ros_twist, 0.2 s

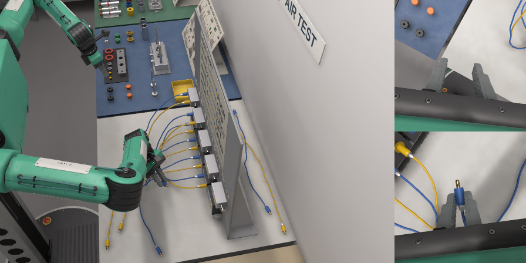R 565 -116 123, 33 -34 -88, -70 -71 1, 14. L 394 348 323, 25 9 -96, 34 -94 1, 40. Base. Camera 540 -935 1355, 13 64 -76, 98 -19 0

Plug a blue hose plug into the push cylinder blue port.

right_twist: {linear: {x: 0.026, y: 0.086, z: 0.057}, angular: {x: 0.03, y: 0.01, z: 0.67}}
right_gripper: {position: 0.000}
left_twist: {linear: {x: 0.000, y: 0.000, z: 0.000}, angular: {x: 0.00, y: 0.00, z: 0.00}}
left_gripper: {position: 0.040}
cmd_vel: {linear: {x: 0.000, y: 0.000}, angular: {z: 0.00}}
